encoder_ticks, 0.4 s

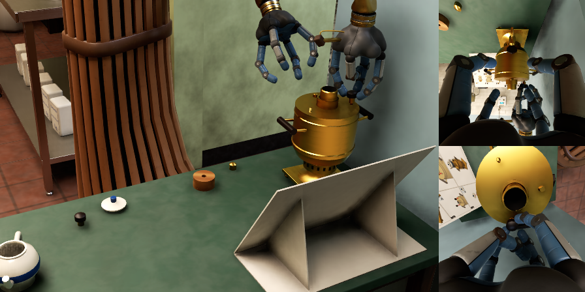R joints -40 40 32 60 -20 -95 -87, 742 49 277, 0 0 -100, -17 99 0, 0, tips 0 34 122, 22 0 181, 0 32 178, -20 0 180. L joints 4 -26 -13 121 12 -52 -69, 527 81 268, 66 -32 -68, -14 84 -53, 95, tips 0 57 179, 57 0 178, 0 -57 179, -57 0 179. Torso joints 622. Base. Camera 1418 -1289 908, -56 67 -48, 76 65 3
1592,2506,2417,2735,1818,964,1054,0,0,34,122,22,0,181,0,32,178,-20,0,180,2097,1758,1905,3425,2189,1462,1265,95,0,57,179,57,0,178,0,-57,179,-57,0,179,622,0,0,2048

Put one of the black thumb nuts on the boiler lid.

1592,2505,2417,2733,1818,966,1054,0,0,34,122,13,0,178,0,32,178,-11,0,176,2097,1758,1905,3425,2189,1462,1265,95,0,57,179,57,0,178,0,-58,179,-57,0,179,622,0,0,2048
